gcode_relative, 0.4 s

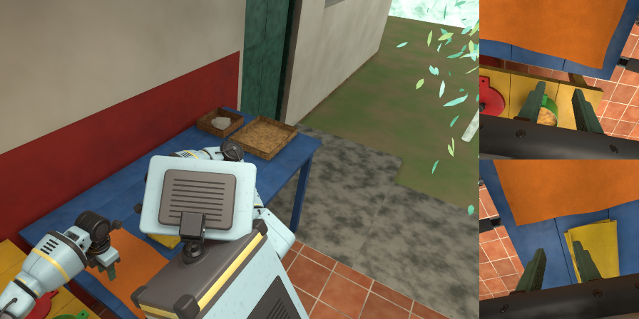R 405 -122 178, 0 0 -100, 100 0 0, 40. L 405 126 178, 0 0 -100, -100 0 0, 40. Base. Camera -266 439 1090, 44 -68 -59, -82 -57 5

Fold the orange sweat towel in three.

T1 G91 G1 X-54.5 Y24.7 Z-58.9 A0.2 B0.6 C-0.7 S39.7
T2 G91 G1 X-54.4 Y-24.5 Z-57.9 A0.0 B0.7 C-0.7 S39.7
M100 (base) 0.0 0.3 0.0
